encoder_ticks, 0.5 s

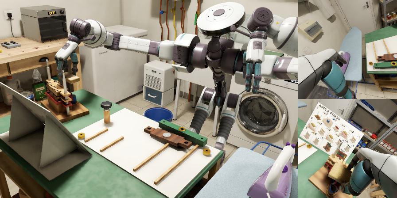R joints 129 86 -71 104 78 -77 28, 688 -586 189, 2 1 -100, 98 -17 2, 30, tips 22 23 153, 22 91 155, 9 56 78. L joints 151 65 -70 136 91 -112 86, 514 251 286, 0 0 -100, -94 -34 0, 119, tips 21 14 152, 30 -130 154, 6 -130 154. Torso joints 281. Camera 1583 394 684, -78 -44 -44, -50 87 3
3519,3024,1240,3226,2939,1168,2362,30,22,23,153,22,91,155,9,56,78,3766,2786,1256,3598,3082,775,3028,119,21,14,152,30,-130,154,6,-130,154,281

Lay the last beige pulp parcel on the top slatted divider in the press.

3541,2966,1192,3148,2852,1159,2449,15,23,39,150,23,75,152,9,56,78,3765,2787,1257,3599,3082,775,3028,119,21,14,152,30,-130,154,6,-130,154,281
